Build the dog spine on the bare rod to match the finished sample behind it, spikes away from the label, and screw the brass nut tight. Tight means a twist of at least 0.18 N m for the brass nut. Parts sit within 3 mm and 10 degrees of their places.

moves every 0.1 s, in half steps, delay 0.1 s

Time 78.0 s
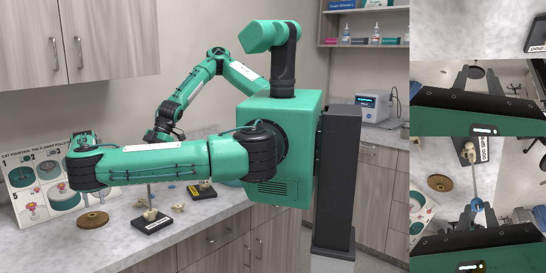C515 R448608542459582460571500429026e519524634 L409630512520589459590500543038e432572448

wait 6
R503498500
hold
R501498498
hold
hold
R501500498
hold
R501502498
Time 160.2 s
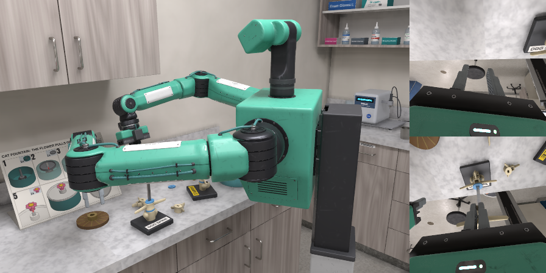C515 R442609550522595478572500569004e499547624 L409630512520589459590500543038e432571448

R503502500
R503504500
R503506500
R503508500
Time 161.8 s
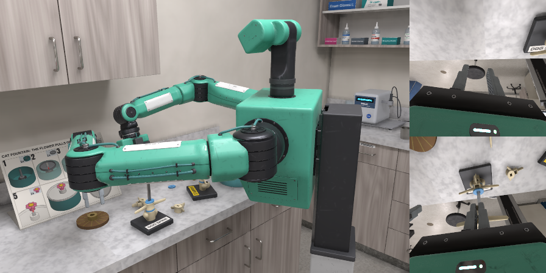C515 R442617550522595478572500570004e498552624 L409630512520589459590500543038e432571448

R503510500
R503510500
R503510500
R503510500
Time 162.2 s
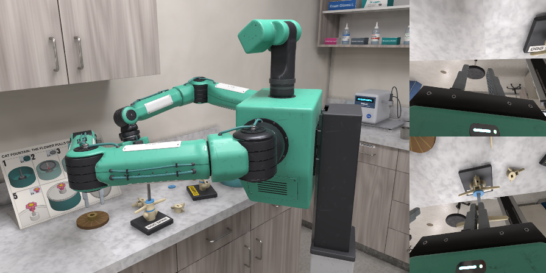C515 R442620550522595478572500570004e498554624 L409630512520589459590500543038e432571448

R503510500
R503510500
R503510500
R503510500
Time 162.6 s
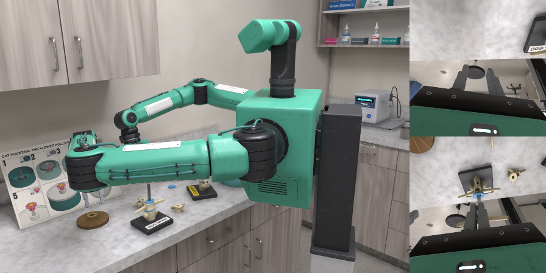C515 R442622550522595478572500570004e498555624 L409630512520589459590500543038e432571448

R502510501
R502510501
R503508500
R503508500
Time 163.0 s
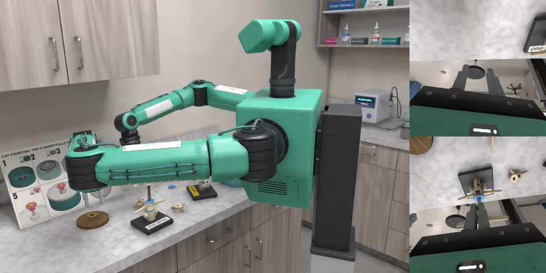C515 R442625550522595478572500570004e498557624 L409630512520589459590500543038e432571448

R503510500
R503510500
R503510500
R503510500
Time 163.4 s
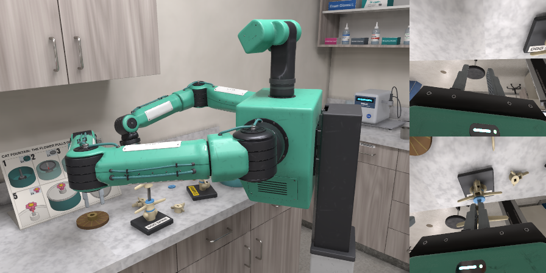C515 R442627550522595478572500570004e498558624 L409630512520589459590500543038e432571448

R503510500
R502510501
R502510501
R503510500
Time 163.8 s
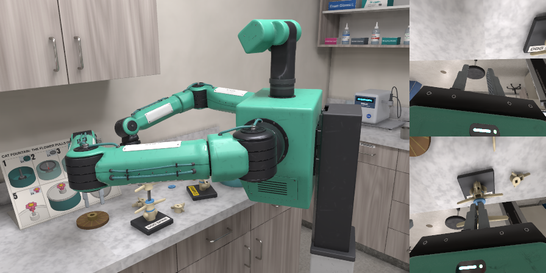C515 R442629550522595478572500570004e497560624 L409630512520589459590500543038e432571448

R503510500
R503510500
R503510500
R503510500
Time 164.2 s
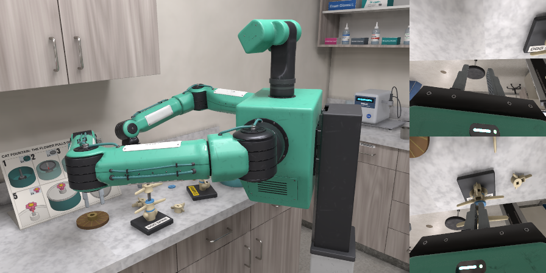C515 R442632550522595478572500570004e497561624 L409630512520589459590500543038e432571448

R503510500
R503510500
R502510501
R502510501
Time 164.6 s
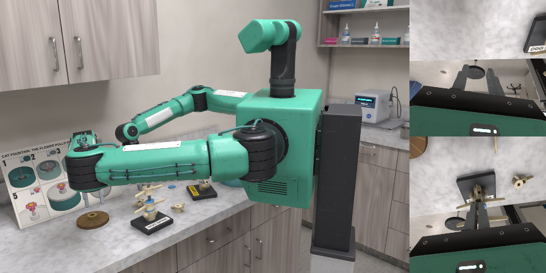C515 R442634550522595478572500570004e497563624 L409630512520589459590500543038e432571448

R503510500
R503510500
R503510500
R503510500
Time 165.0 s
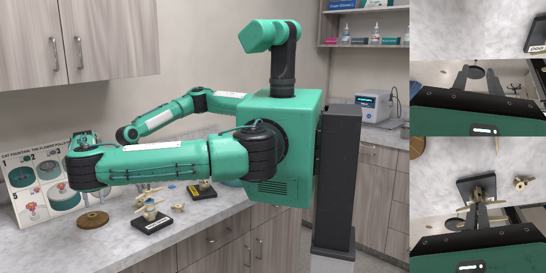C515 R442637550522595478572500570004e497564623 L409630512520589459590500543038e432571448

R503508500
R503506500
R503504500
R502504501
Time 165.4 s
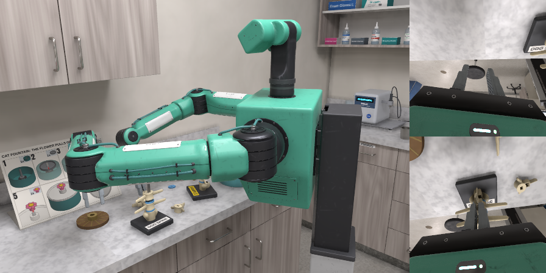C515 R442639550522595478572500570004e497566623 L409630512520589459590500543038e432571448

R502502501
hold
R503500500
hold
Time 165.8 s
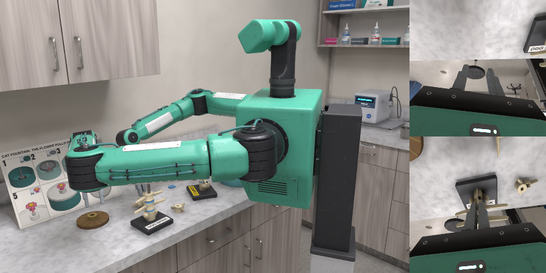C515 R442640550522595478572500570004e497566623 L409630512520589459590500543038e432571448

R503502500
hold
hold
R503500500
